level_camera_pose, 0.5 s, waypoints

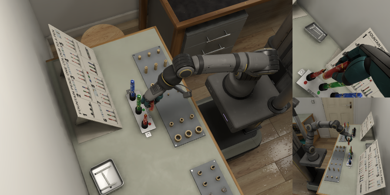R 55 1082 490, 0 100 1, -93 1 -37, 10, tips 12 28 104, 17 52 105, 3 49 105. Base. Camera 2148, 3 90 43, 100 -3 0
R514771373500600501407501463010t500500500i500500500m500500500 B500500500

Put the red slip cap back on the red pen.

R509771369500600500407500463000t502514495i500490497m500496498
